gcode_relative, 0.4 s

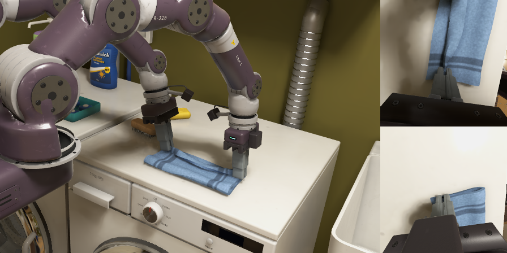R 519 -363 875, -1 -9 -100, -100 3 1, 4. L 520 -147 879, 0 -30 -96, -100 3 -1, 4. Camera -364 -692 1400, 80 44 -41, 51 -86 9

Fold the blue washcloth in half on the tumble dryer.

T1 G91 G1 X0.6 Y0.1 Z-0.1 A0.0 B0.0 C0.0 S35.4
T2 G91 G1 X0.8 Y0.1 Z0.0 A0.0 B0.0 C0.0 S34.5
